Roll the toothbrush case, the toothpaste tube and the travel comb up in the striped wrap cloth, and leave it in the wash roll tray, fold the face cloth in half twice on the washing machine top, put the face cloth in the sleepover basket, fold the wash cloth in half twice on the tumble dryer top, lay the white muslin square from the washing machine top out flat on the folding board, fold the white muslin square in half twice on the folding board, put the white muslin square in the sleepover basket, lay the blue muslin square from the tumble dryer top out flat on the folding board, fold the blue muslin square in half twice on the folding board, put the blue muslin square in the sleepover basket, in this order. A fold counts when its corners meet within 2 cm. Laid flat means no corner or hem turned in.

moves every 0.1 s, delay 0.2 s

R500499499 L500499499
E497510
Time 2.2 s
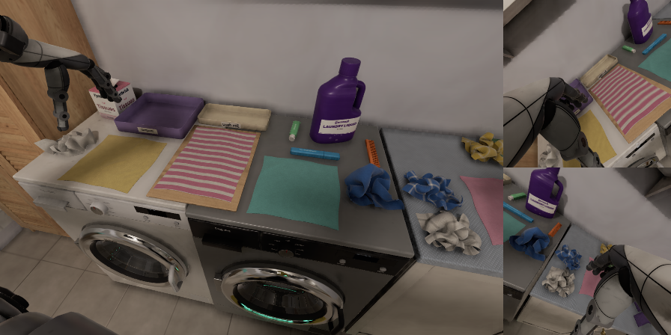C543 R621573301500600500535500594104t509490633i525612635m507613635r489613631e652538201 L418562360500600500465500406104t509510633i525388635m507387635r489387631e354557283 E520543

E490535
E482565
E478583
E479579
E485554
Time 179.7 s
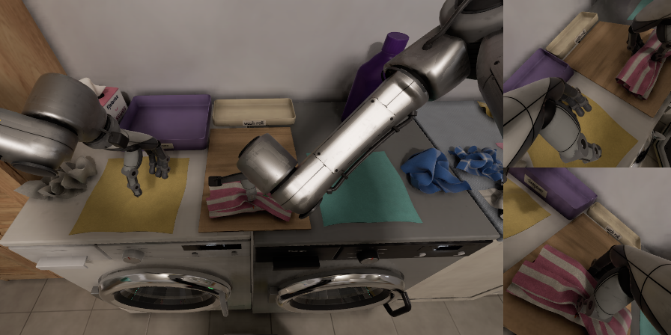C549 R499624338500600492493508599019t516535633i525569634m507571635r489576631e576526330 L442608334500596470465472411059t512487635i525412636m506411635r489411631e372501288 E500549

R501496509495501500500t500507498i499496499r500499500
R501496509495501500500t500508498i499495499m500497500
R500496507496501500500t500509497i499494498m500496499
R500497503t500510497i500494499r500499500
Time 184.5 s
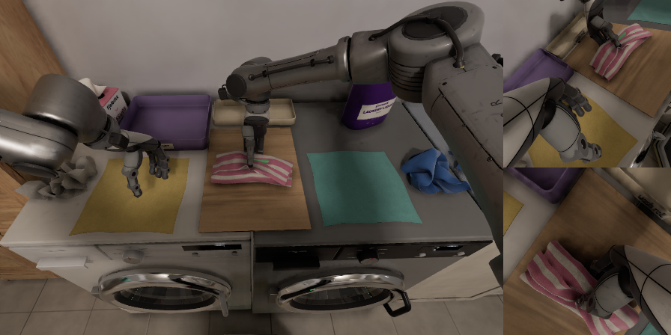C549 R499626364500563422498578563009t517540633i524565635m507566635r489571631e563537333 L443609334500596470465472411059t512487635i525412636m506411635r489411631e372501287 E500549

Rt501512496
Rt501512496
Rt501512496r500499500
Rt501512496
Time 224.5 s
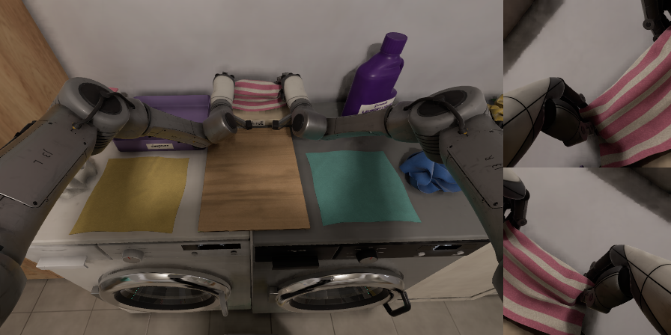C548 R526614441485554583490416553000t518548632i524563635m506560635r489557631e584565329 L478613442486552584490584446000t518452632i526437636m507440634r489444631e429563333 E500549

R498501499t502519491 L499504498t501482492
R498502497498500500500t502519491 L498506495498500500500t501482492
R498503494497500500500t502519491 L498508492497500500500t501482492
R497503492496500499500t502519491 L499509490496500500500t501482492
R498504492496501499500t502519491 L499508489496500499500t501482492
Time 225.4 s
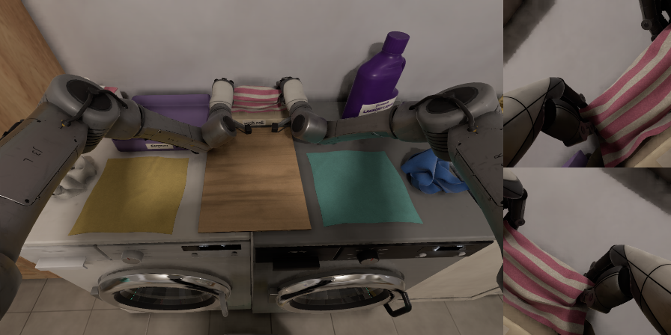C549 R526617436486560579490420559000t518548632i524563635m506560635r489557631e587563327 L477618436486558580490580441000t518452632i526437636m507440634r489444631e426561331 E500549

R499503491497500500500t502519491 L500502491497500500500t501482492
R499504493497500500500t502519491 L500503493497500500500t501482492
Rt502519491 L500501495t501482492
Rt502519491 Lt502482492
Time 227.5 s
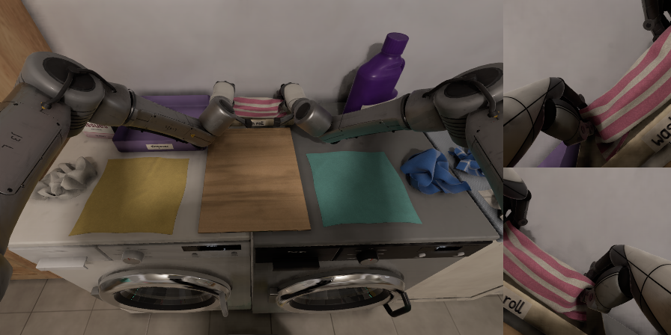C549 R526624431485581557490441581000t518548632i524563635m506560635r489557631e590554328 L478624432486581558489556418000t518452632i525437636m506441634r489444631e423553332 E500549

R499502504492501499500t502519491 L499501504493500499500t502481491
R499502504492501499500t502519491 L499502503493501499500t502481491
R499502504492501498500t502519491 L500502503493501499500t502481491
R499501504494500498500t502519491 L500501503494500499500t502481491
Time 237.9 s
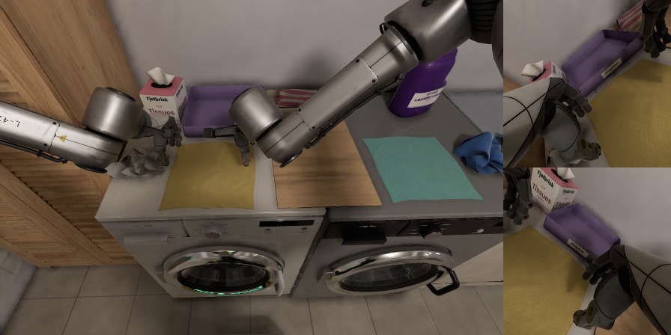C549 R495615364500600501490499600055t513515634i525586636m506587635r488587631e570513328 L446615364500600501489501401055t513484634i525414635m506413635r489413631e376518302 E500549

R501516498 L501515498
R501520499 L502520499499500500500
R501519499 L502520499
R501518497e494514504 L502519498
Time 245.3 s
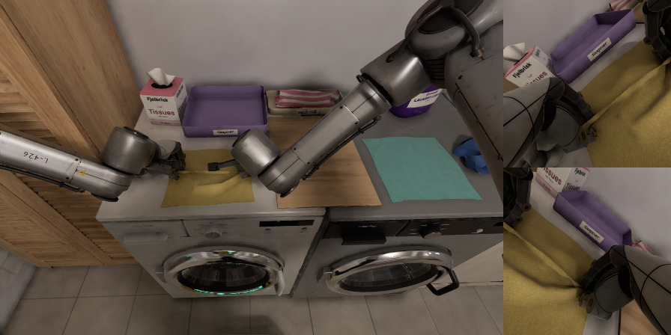C549 R494634361500600503490497599006t518544631i524564633m506568633r489567631e569531333 L446633361501600501490501401011t517460632i524434634m507433634r489434631e375534307 E500549

R502503496t499505498r500498500 L499503495t500492497i500506498m500503499r500503500
R503504496t499506498i500495499m500498500r500498500 Lt499494498i500506499m500503500r500503500
R503504496t499507498i500495499m500497500 L499503496t499494498
R503504496t499507498 L499503496t499494498
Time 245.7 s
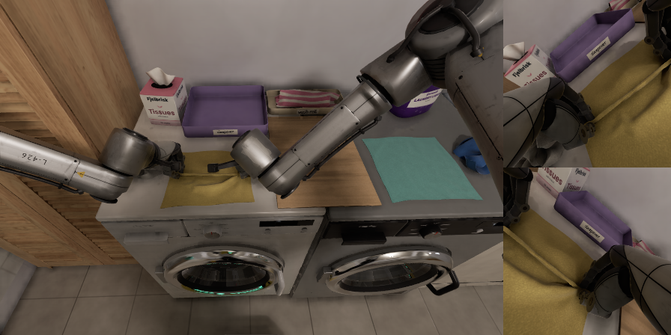C549 R494634360500600503490497599001t518546630i524562633m506565633r489564631e569531333 L446634360501600500490500401000t518453630i524438633m507437633r489436631e375534307 E500549

R502504496t500507498i499494499m500497500r500498500 L499504496t500492497i499507498m500503499r500502500
R502504496t500508497i499493498m500497499 L499504496t500492497r500502500
R503504496t500508497m500496499r500498500 L499503496t500492497
Rt500509497i499493498 Lt500492497m499503499r500501500
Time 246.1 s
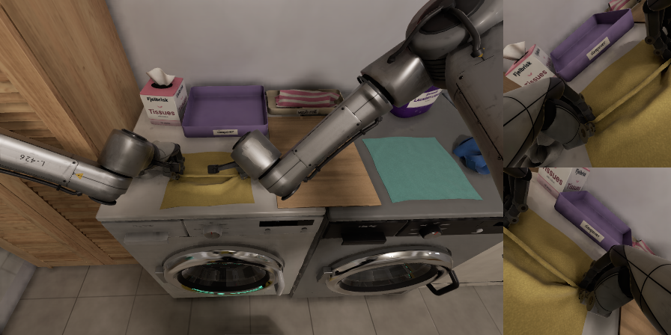C548 R495634359500600503490497599000t518547631i525562634m507564634r489562631e569531333 L446634359501600500490500401000t518453631i525438634m507438634r489439631e374534306 E500549

R502504497t500509497 Lt500492497i498508498
Rt500509497i499492498r500499500 L499504498t500492497r500501500
R502504498t500509496m499496499 Lt500491497
Rt500509496r500499500 L499504498t500490496m500503499r500501500
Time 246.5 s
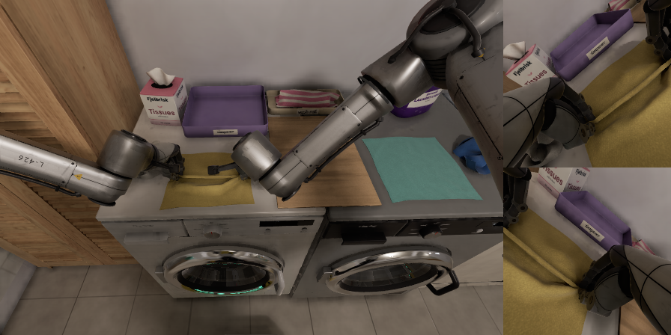C549 R495633359500600503490497599000t518547631i525562634m507563634r489561631e569531333 L446633359501600500490500401000t518453631i525438634m506439634r489441631e374534306 E500549

Rt500510496i498491497r500499500 Lt500490496i499508497
Rt500510496m500496499 Lt500490496i499509497r500501500
R502499498t500510496 L499499498t500490496m500503499
R502490496498500499500t500510496r500499500 L499490497t500490496
R502481495497501499500t500511496i499491497 L500481497499500501500t500490496
R501476494497501500500t500511496 L501476495t500490496m500503499
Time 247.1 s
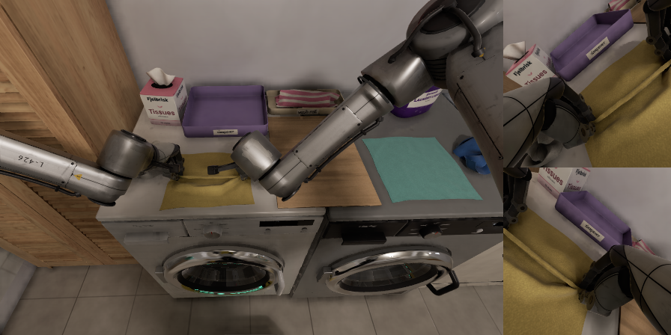C549 R495633358500600503490497599000t518547631i524562634m506561634r489559631e569530333 L446633358501600500490500401000t518453631i524439634m506440634r489442631e374534306 E500549

R502477492498500500500t500511496e502478495 L501476493499500501500t500489496
R502478491498500500500t500511496m500496499 L501477491498500501500t500489496
R501478490498500500500t500511496i499490497r500499500 L501478490497501500500t500489496r500501500e500480493
R501478490498500500500t500511496 L500479490t500489496i499510497m500504499e501480493
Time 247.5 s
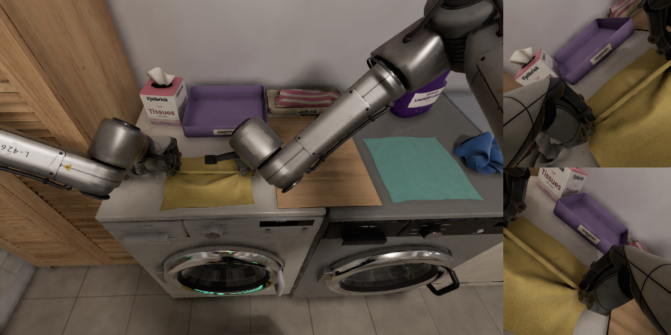C549 R495625356500600499491501600000t518547632i524562635m506561634r489558631e571522331 L446625356500600499490499401000t518453631i524439634m506441634r489442631e373527303 E500549

R501480489497500500500t501512495m500496498r500499500 L500479489498500500500t500489496e501482493
R501480489497500500500t501513495i498490496m500496498r500499500 L501479488497500501500t500489496
R501482486497500499500t501513495 L501481486497500501500t501488495i498510496m500504498r500501500
R502484483497500499500t501513495 L501484484497500500500t501488495m500505498
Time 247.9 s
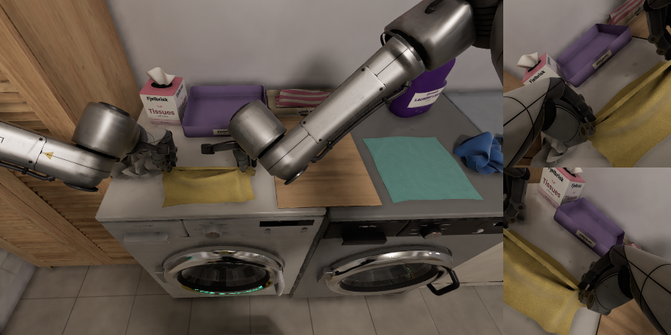C549 R495616352500600496491504599000t518547632i525561635m506560635r489557631e572514328 L446616352500600496489496401000t518453632i525439635m506441634r489443631e372519299 E500549

R501485481497500500500t501513495m500495498 L500486482497500500500t501488495r500501500
R501486481497500500500t501513495i498489496e500485494 L500486481497500501500t501488495
R501489485t501513495r500499500 L501489484497500501500t501488495
Rt501513495m499495498 Lt501488495
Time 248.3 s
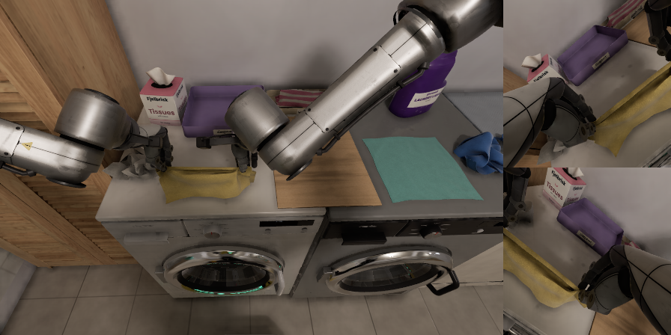C549 R495609345500600492491508599000t518547632i525561635m507560635r489557631e573508326 L446609346500600491489491401000t518453632i525439635m506441635r489444631e370514294 E500549

R501499498499500500500t501513495 L501499498t501488495
Rt501513495 Lt501488495
Rt501513495 L500499499500500500500t501488495
Rt501513494i498488496 Lt501488495
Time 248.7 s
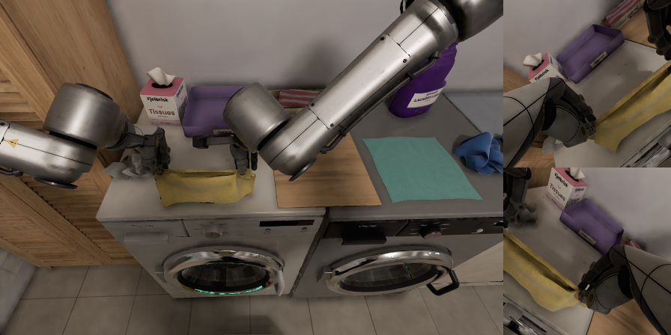C549 R495606342501599490491510599000t518547632i525561635m506560635r489556631e572504325 L446606342500599489489489401000t518453632i525439635m506441635r489444631e370511293 E500549

Rt501513494 L501499498t501488495
Rt501513494m500495498 Lt501488495
Rt501514495 Lt501488495
Rt501514495 Lt501488495
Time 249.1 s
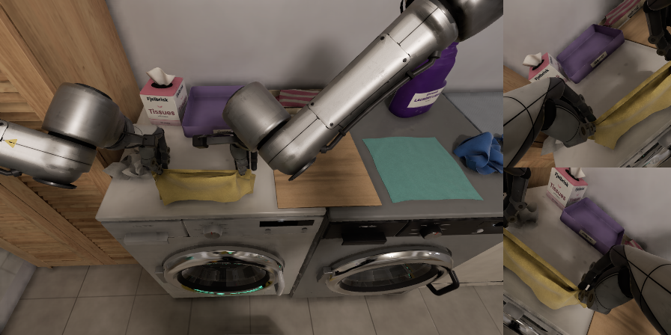C549 R495607342501599489491511599000t518547632i525561635m506559635r489556631e572504324 L446606342500599489489489401000t518453632i525439635m506441635r489444631e370511292 E500549

Rt501514494r500499500 Lt501488495
Rt501515494m500495498 Lt501488495
Rt501515494 Lt501488495
Rt501514494 Lt501488495
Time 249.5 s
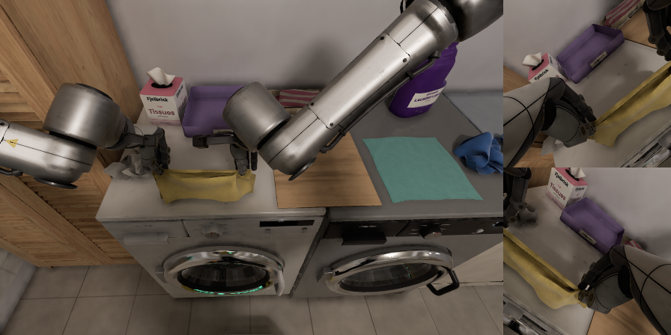C549 R495607342501599489491511599000t518547633i525561636m506559635r489556631e572504324 L446607342500599489489489401000t518453632i525439635m506441635r489444631e370511293 E500549

Rt501515494i498488496 Lt501488495
Rt501515494 Lt501488495
Rt501515494 Lt501488495
Rt501515494i498488495m500494498r500499500 Lt501488495
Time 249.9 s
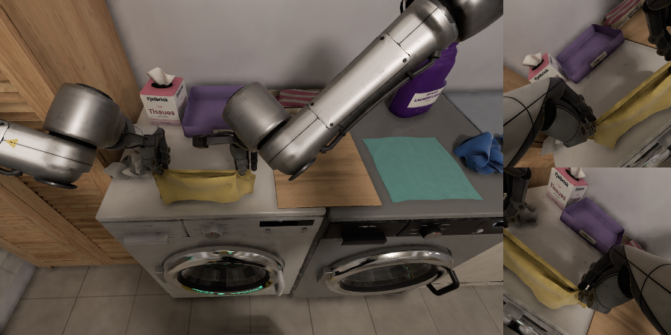C549 R495607342501599489491511599000t518547633i525561636m506559635r489555631e572504324 L446607342500599489489489401000t518453632i525439635m506441635r489444631e370511293 E500549

Rt501515494 Lt501488495
Rt501515493i498487495 Lt501488495
Rt501516493m499494497 Lt501488495
Rt501516494 Lt501488495
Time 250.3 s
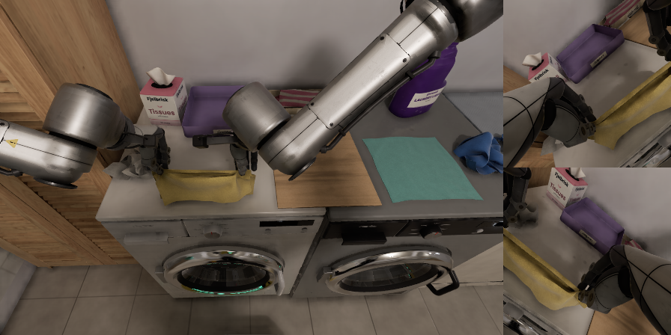C549 R495607342501599489491511599000t518547633i525560636m507559636r489554631e572504324 L446607342500599489489489401000t518453632i525439635m506441635r489444631e370511293 E500549

Rt501516494 Lt501488495
Rt501516493 Lt501488495
Rt501516493r500499500 Lt501488495
Rt501516493 Lt501488495
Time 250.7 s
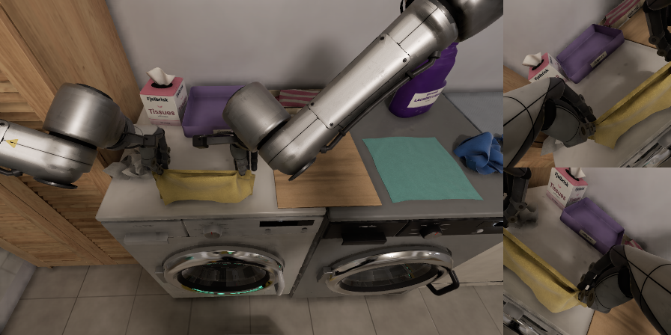C549 R495607342501599489491511599000t518547633i526560636m506558635r489554631e572504324 L446607342500599489489489401000t518453632i525439635m506441635r489444631e370511293 E500549

Rt501516493 Lt501488495
Rt501516493 Lt501488495
R502499500t501516493 L500499500t501488495
R501501505499500500500t501516493 L500502505499500500500t501488495
R501504511498500500500t501516493 L501505510498500500500t501488495
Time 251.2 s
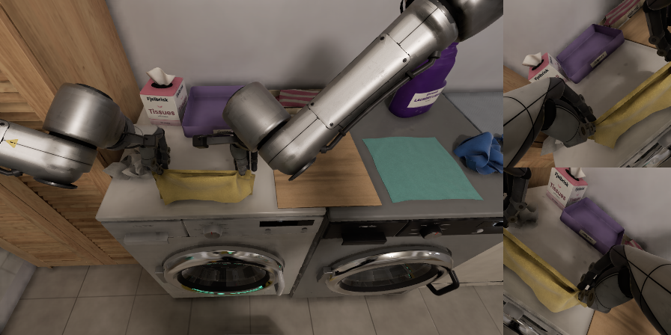C549 R495607342501599489491511599000t518547633i526560636m506558635r489553631e572504324 L446607342500599489489489401000t518453632i525439635m506441635r489444631e370511293 E500549

R501505514497500501500t501516493 L501507514498500500500t501488495e508498510
R502506515497500501500t501516493 L501507514498500499500t501488495
R502506514497499500500t501516493 L501505514497500500500t501488495
R501506513497500500500t501516493 L501505514496500500500t501488495
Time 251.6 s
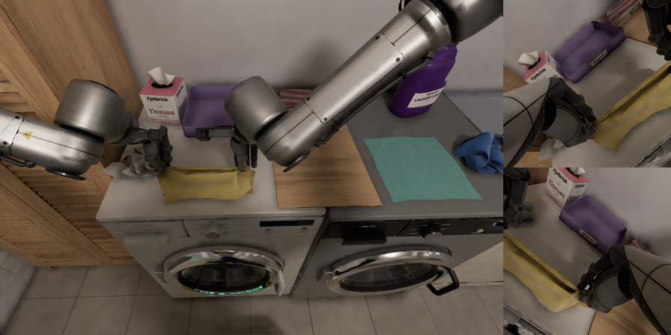C549 R495608346500599486491514599000t518547633i526560636m506558635r489553631e573506325 L446609347500599486489486402000t518453632i525439635m506441635r489444631e372511295 E500549

R501505514496500500500t501516493 L500505514496500500500t501488495
R501506515496500500500t501516493 L501505514497500500500t501488495
R501506515496500500500t501516493e496503502 L501505514497500500500t501488495
R501507514496500501500t501516493 L501506514496500500500t501488495
